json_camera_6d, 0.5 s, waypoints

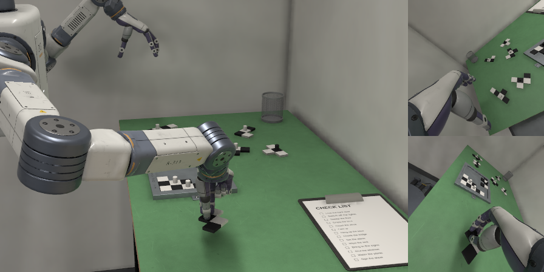R 7 165 1177, 0 94 34, 6 -34 94, 6, tips 15 35 124, 24 56 126, 6 56 125, -10 41 60, -22 41 54. L -220 -274 1778, 0 94 35, -98 7 -18, 96, tips 15 12 123, 21 -106 124, 4 -106 125, -13 -107 122, -28 -104 102. Base. Camera 1432, 0 -94 -35
{"right": {"position": [0.007, 0.165, 1.177], "rotation": [-0.998, -0.020, 0.059, 0.062, -0.343, 0.937], "gripper": 0.006, "thumb": [0.015, 0.035, 0.124], "index": [0.024, 0.056, 0.126], "middle": [0.006, 0.056, 0.125], "ring": [-0.010, 0.041, 0.060], "little": [-0.022, 0.041, 0.054]}, "left": {"position": [-0.220, -0.274, 1.778], "rotation": [0.195, 0.340, -0.920, -0.981, 0.067, -0.183], "gripper": 0.096, "thumb": [0.015, 0.012, 0.123], "index": [0.021, -0.106, 0.124], "middle": [0.004, -0.106, 0.125], "ring": [-0.013, -0.107, 0.122], "little": [-0.028, -0.104, 0.102]}, "base": [0.000, 0.000, 0.000]}

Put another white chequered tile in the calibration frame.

{"right": {"position": [-0.061, 0.091, 1.349], "rotation": [-0.948, 0.120, -0.297, -0.320, -0.337, 0.886], "gripper": 0.000, "thumb": [0.016, 0.039, 0.122], "index": [0.023, 0.053, 0.124], "middle": [0.006, 0.055, 0.124], "ring": [-0.010, 0.041, 0.060], "little": [-0.021, 0.041, 0.054]}, "left": {"position": [-0.220, -0.274, 1.778], "rotation": [0.195, 0.339, -0.920, -0.981, 0.067, -0.183], "gripper": 0.096, "thumb": [0.015, 0.012, 0.123], "index": [0.021, -0.106, 0.124], "middle": [0.004, -0.106, 0.125], "ring": [-0.013, -0.107, 0.122], "little": [-0.028, -0.104, 0.102]}, "base": [0.000, 0.000, 0.000]}
